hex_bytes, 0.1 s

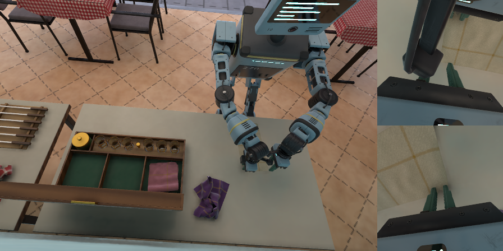R 362 1008 343, 2 100 0, -6 0 -100, 17. L 481 953 330, -8 98 -16, 5 16 99, 35. Base. Camera 1022, 5 86 50, 100 -6 0

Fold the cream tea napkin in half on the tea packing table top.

800800800800800800D8B800800800800800800AF2800800800
